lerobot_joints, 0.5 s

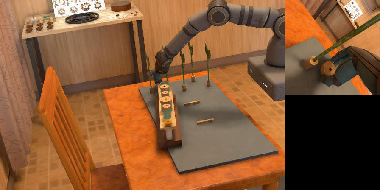R joints 13 68 -11 68 131 -38 -78, 545 -283 31, -5 -8 -100, 16 -98 7, 34, tips 13 11 104, 17 59 106, 3 58 105. Torso joints 573. Base. Camera 752 1483 845, -6 -90 -43, -99 12 -11
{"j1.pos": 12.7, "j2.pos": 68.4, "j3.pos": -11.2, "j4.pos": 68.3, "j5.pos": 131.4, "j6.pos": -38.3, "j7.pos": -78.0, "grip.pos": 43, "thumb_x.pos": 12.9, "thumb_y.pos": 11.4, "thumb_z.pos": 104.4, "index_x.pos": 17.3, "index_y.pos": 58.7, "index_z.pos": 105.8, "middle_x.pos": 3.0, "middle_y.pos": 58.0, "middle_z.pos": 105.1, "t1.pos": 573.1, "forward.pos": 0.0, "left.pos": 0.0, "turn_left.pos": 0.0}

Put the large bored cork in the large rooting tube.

{"j1.pos": 12.4, "j2.pos": 64.9, "j3.pos": -10.8, "j4.pos": 71.0, "j5.pos": 131.3, "j6.pos": -39.1, "j7.pos": -78.6, "grip.pos": 24, "thumb_x.pos": 13.7, "thumb_y.pos": 23.2, "thumb_z.pos": 102.6, "index_x.pos": 17.0, "index_y.pos": 50.5, "index_z.pos": 104.1, "middle_x.pos": 3.2, "middle_y.pos": 54.2, "middle_z.pos": 104.1, "t1.pos": 573.1, "forward.pos": 0.2, "left.pos": 0.1, "turn_left.pos": 0.0}
